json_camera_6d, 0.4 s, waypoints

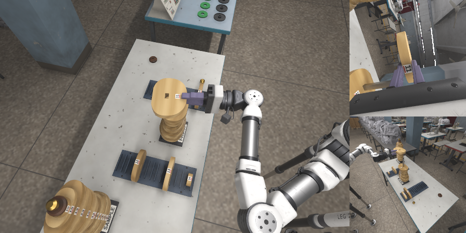R 35 -62 718, -100 -5 6, -3 -48 -88, 21. Base. Camera 1057, 1 -48 -88
{"arm": {"position": [0.035, -0.062, 0.718], "rotation": [-0.076, 0.878, -0.472, -0.029, -0.475, -0.879], "gripper": 0.021}, "base": [0.000, 0.000, 0.000]}

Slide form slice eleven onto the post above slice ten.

{"arm": {"position": [0.056, -0.111, 0.766], "rotation": [-0.252, 0.850, -0.463, 0.016, -0.475, -0.880], "gripper": 0.000}, "base": [0.000, 0.000, 0.000]}
